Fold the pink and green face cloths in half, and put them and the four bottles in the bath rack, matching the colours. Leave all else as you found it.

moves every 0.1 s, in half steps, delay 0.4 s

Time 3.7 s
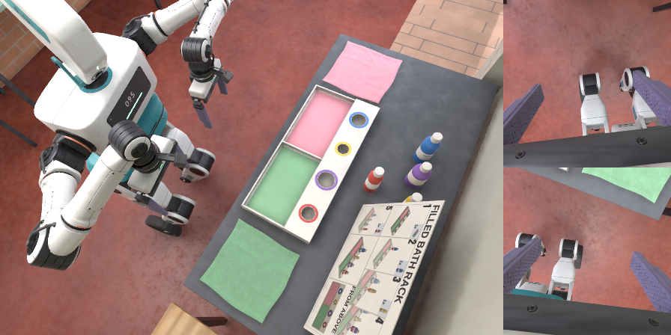C565 R429701326500600501465501406128e377667282 L447726405500600499467499406128e459673478

hold
B500500503
B500500510
B500500520
B500500530
B500500540
R501500503 L499500502 B500500548
B500500556
B500500563
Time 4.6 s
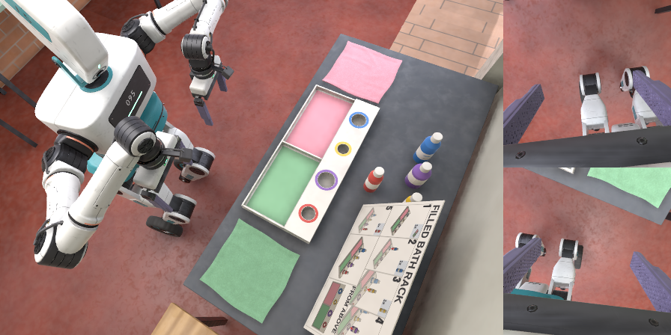C565 R433701330500600501471501404128e384667283 L447726410500600499472499404128e455673484

B500500568
B500500572
L499500502 B500500575
B500500578
B500500578
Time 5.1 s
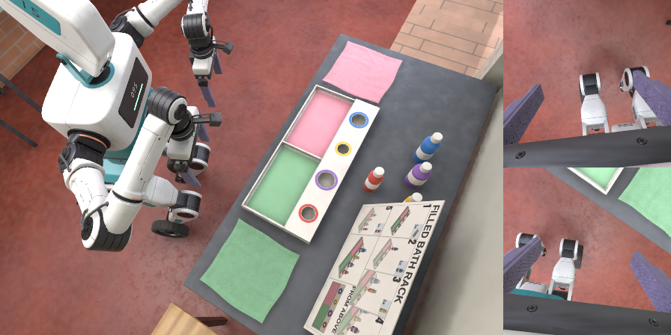C565 R449701350500600501493501400128e411667293 L445726431500600499494499400128e435673505

B500500577
R500500500 B500500575
B500500572
B500500568
B500500562
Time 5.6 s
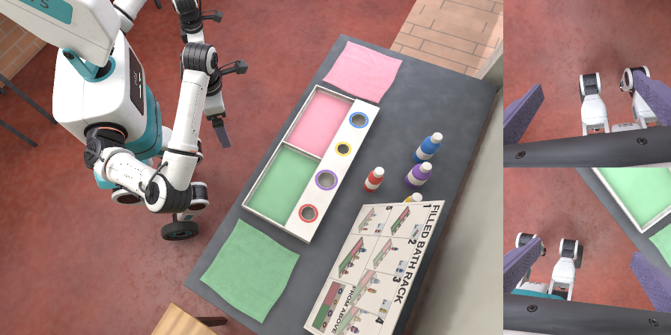C565 R462701380499600501522501403128e443667315 L434726457501600499524499403128e403673524

B500500554
B500500546
L503500499 B500500538
R501500498 B500500529
B500500519
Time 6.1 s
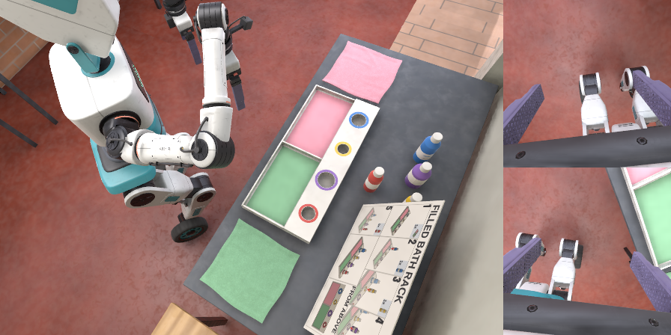C565 R465701408499600500546501411128e463667340 L419726475501600499547498412128e372673533

B500500509
R501500498 L501500498 B504500498
B512500485
B524499472
B535499461
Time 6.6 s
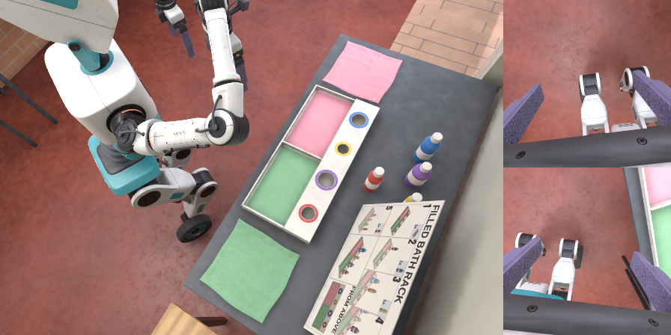C565 R465701418499600500555501416128e469667351 L412726481501600499556499417128e360673534

R504502499 B544498450
B551497441
L503500499 B557497434
R501500498 B561496429
B564496427
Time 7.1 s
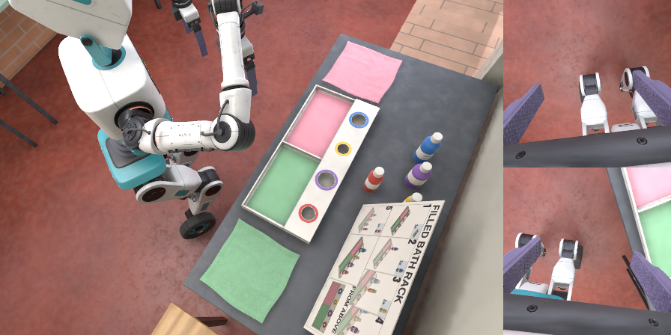C565 R481701411500600501542501409128e474668345 L438726480501600499543499410128e388673539

L501500498 B564496427
L501500498 B562496428
B558496432
B552496439
B545497448
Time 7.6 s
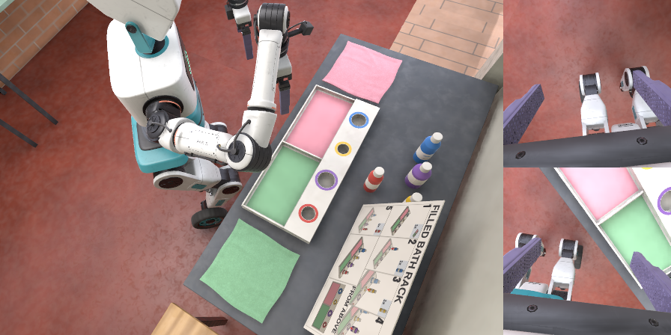C565 R505701393500600501518501402128e483668329 L481726471501600499520499402128e453673540

B536499458
R499500502 B526500470
B515500482
L497498503
R497498501
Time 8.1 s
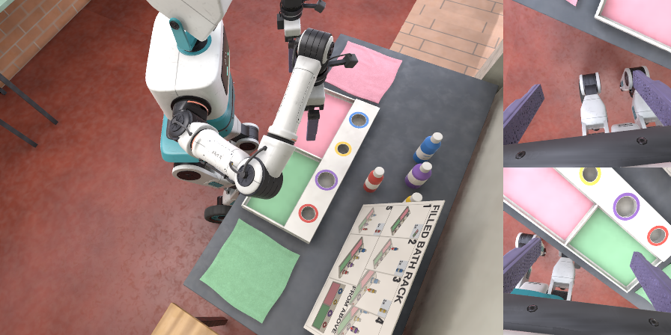C565 R523701373500600501496501400128e487668315 L517726454500600499498499400128e505673527

hold
hold
hold
hold
hold
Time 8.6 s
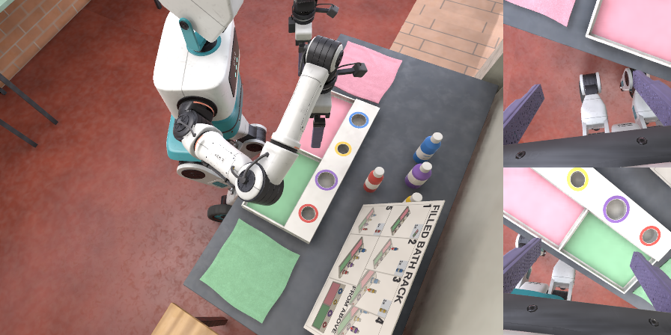C565 R525701370500600501493501400128e488667314 L520726452500600499495499400128e511673525

R510506520502514501460e505488510 L518498510502514501460
R520512541502530501460e507472524 L539498520502530501460
R531518557504542501460e511462536 L556500526504542501460
R536522566504550501460e521468543 L565500527504552501500
R542522568506554502460e530480547 L569500527504554501460e499494496
R544524568506556502462 L570500529506554502460e500490494
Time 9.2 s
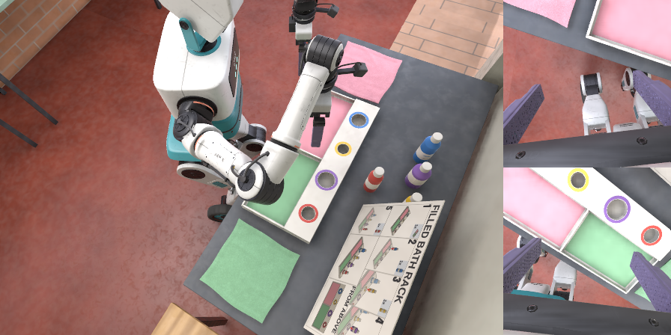C565 R526702373500600502485502401126e489664316 L523726453500600499487499401128e511674526

R544522568506556502500 L570496531504556499460e503494491
R543520570506554500500 L568496530504556499460e501488490
R542520572504554499500 L567496532504554499460e502486488
R542520572504554501500 L568496530504554499468
R544522573506554502500 L567498532504556499500
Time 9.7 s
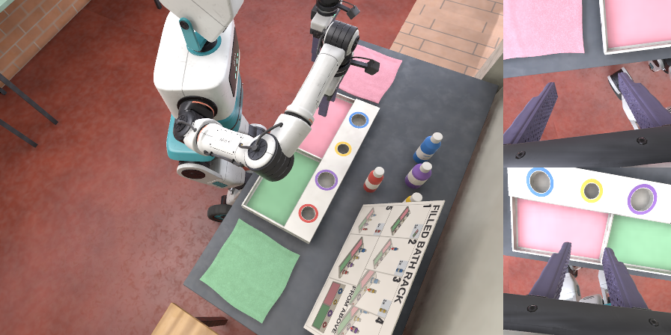C565 R537708391499600505440503420038e496659330 L542726461498600503442501419088e512674524

R546522574506554500500 L566500534506556502500
R542524572504554499500 L566500534506556500500
R540524572504554499500 L569498533504556499500
R540520572506554500500 L572498532504554499500
R543520570506554500500 L572498532504554499500
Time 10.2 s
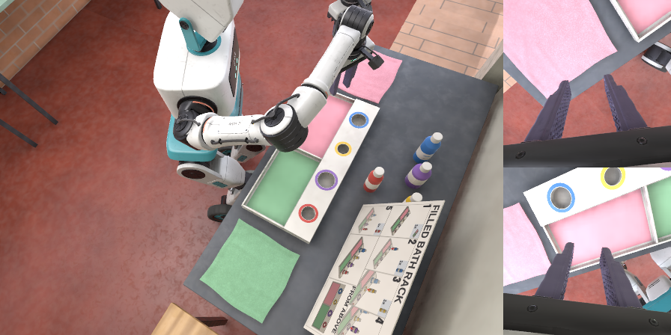C565 R549714410501600509408504461038e505659348 L560725470499600508409502460048e514674520

R542520568506554502500 L568498528504556499500e511496468
R540520567504554501500 L567500528504556499500e510496465
R537520564504552499500 L562500528504552499500
R532520558504546499500 L555500530504546499500
R527514543504534499500 L543498522504536499500
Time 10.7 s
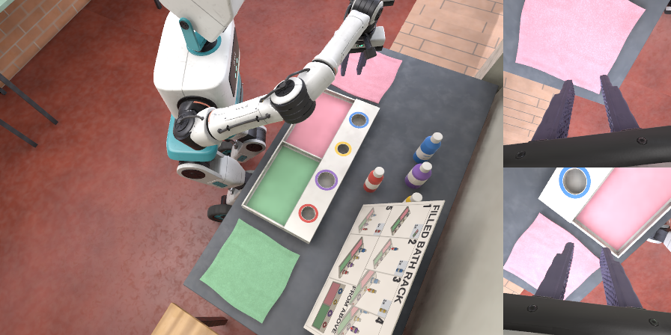C565 R562720432505599512402503518038e509662368 L581724480502599511401501516038e518675512

R520508528503522499500 L530498513503524499500
R512504513501510498500
L504500499501504498500
R500500500500500500500
hold
